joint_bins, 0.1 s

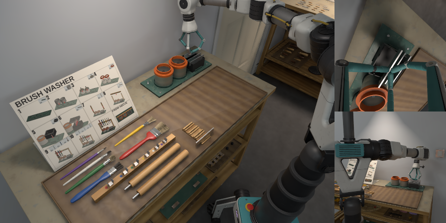R joints 65 77 -70 44 -88 94 11, 406 -696 72, -16 15 -97, -70 68 22, 3, tips 0 -9 167, 6 4 166, -6 4 167. Torso joints 384. Base. Camera 532 499 851, 0 -70 -72, -100 -2 2

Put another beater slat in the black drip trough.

128 128 128 129 127 127 129 0 128 127 128 128 128 128 128 129 129 128 128 128 128
